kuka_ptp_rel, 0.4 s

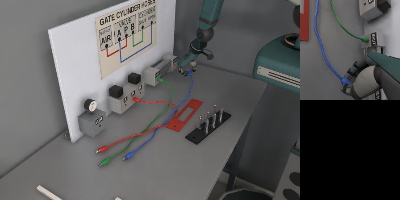R joints -1 52 119 -16 -55, 517 -15 74, 4 -49 -87, 66 66 -35, 11, tips 16 35 123, 21 61 125, 5 62 125. Torso joints 860. Base. Camera -176 992 713, 58 -60 -55, -72 -69 0

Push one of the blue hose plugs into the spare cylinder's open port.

PTP_REL {A1 1.48, A2 2.02, A3 -9.30, A4 13.84, A5 -23.08}
GRIP(0.0)
SET_thumb({thumb_x -0.2, thumb_y -0.9, thumb_z 0.5})
SET_index({index_x -0.4, index_y 0.6, index_z -0.1})
SET_middle({middle_x 0.0, middle_y 1.0, middle_z 0.0})
